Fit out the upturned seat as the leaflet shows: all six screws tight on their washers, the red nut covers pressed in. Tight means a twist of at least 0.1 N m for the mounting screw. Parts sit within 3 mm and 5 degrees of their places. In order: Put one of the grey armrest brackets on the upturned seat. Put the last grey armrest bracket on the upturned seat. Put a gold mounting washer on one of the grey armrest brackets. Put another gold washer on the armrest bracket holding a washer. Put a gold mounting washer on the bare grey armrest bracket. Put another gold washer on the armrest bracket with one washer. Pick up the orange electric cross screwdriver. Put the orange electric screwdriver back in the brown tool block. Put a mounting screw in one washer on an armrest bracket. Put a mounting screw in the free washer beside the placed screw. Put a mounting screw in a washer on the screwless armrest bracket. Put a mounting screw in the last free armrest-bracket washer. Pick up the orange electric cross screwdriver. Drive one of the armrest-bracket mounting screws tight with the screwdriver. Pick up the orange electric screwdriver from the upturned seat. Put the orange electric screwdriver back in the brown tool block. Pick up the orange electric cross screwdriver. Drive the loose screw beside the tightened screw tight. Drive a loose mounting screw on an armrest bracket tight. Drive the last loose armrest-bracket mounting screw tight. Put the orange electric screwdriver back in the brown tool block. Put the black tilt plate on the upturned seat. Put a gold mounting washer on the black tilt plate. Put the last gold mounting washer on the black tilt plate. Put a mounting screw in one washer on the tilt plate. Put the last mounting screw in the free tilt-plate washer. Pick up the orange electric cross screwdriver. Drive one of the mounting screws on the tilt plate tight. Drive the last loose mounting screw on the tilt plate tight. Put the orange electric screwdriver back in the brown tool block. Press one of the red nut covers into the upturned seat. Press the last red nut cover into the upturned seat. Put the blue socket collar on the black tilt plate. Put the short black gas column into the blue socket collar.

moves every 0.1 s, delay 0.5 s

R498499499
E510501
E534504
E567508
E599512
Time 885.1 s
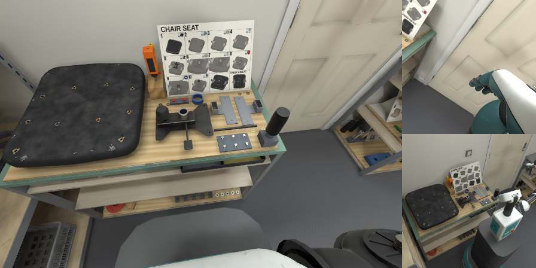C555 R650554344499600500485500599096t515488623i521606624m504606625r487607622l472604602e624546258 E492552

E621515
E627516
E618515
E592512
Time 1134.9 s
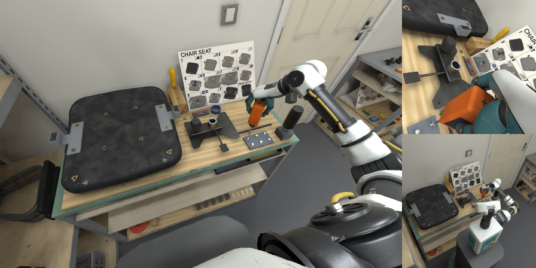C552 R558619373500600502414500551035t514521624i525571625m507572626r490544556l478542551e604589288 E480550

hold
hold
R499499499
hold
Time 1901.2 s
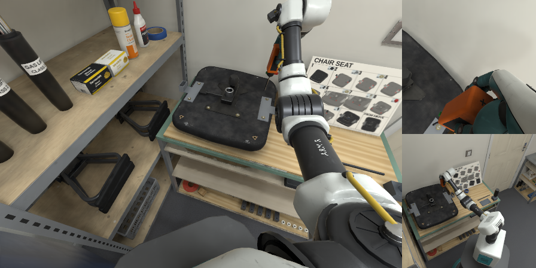C552 R579589420498600504517497599036t516519624i525570625m506570625r489543556l478542551e559576324 E480550

B522464467
B522463465
R502500502500500501500 B518470472
B510483485
hold
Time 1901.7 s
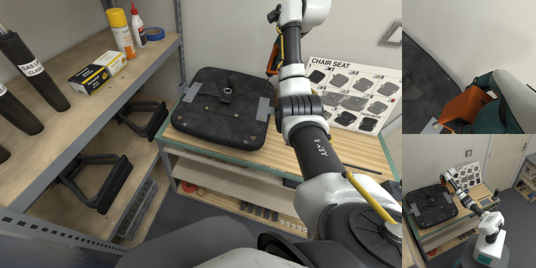C552 R581588420498600504517496598036t516519624i525570625m506570625r489543556l478542551e561576326 E480550

R490489489
Rt504535488i497484495
hold
hold
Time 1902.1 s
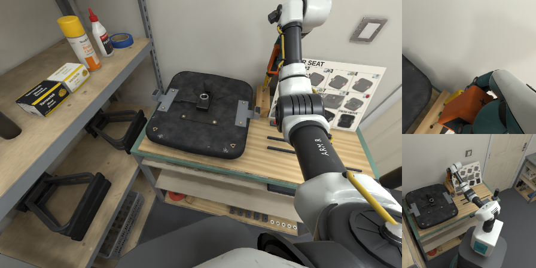C551 R583588424497600503517498599036t516519624i525570625m506570625r489543556l478542551e561573326 E480550

hold
hold
hold
hold
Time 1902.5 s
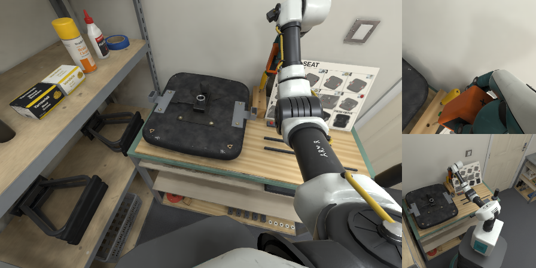C550 R578584422498600505515496599036t516519624i525570625m506570625r489543556l478542551e560574327 E480550

hold
R500498498
R500503499
R500510500
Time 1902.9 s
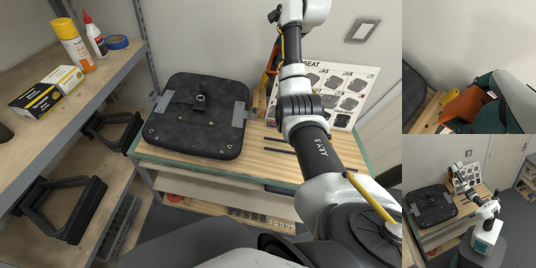C551 R581589425497600504516497599035t517520624i524571625m505570625r489543556l478542551e561576329 E480550

R500517501
R500522502t501535488i498483495
R500523503
R500520503
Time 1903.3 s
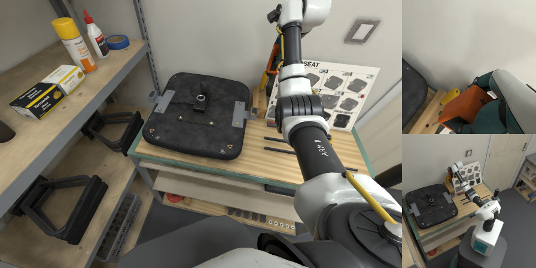C550 R579585423497600504516496599035t517520624i524571625m505570625r489543556l478542551e560574327 E480550

R500515501
R499510499
R499503498
R499499498
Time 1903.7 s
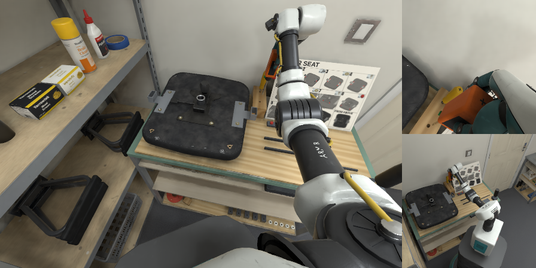C550 R580593424497600504516497599035t517520624i524571625m505570625r489543556l478542551e560576326 E480550

hold
hold
R499497498
R500499497
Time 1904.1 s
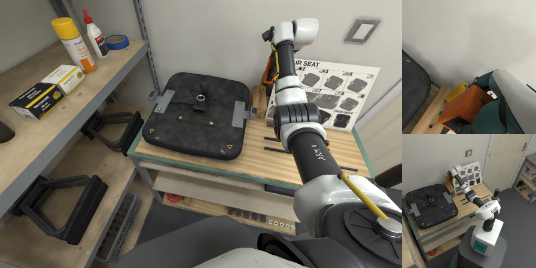C550 R580601425497600504516497599035t517520624i524570625m505570625r489543556l478542551e560579325 E480550

R500501497
R500502497
R499502497
R499502497
R499502498
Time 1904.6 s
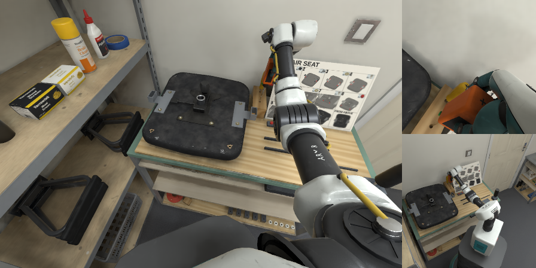C550 R580602425497600504516497599035t517520624i524570625m505570625r489543556l478542551e560579325 E480550

R499502498
R499503498
R499503498
R499503498
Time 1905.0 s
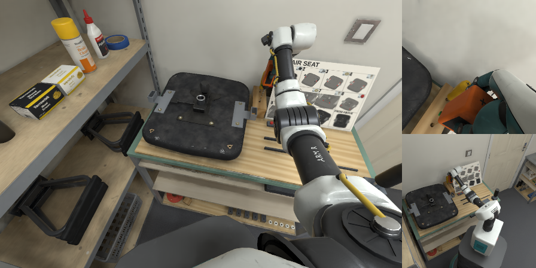C550 R580604425497600504516497599035t517520624i524570625m505570625r489543556l478542551e561580324 E480550

R499503498
R499503498
R499502498
R499502498
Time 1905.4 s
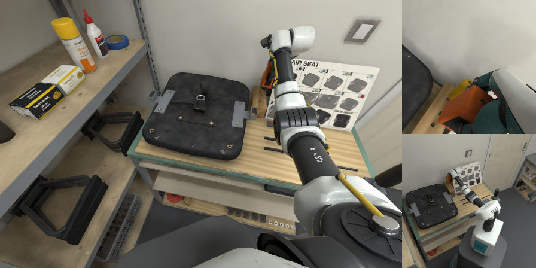C550 R580606425497600504516497599035t517520624i524570625m505570625r489543556l478542551e561581324 E480550

R499502498
R499503498
R499503498
R499503497
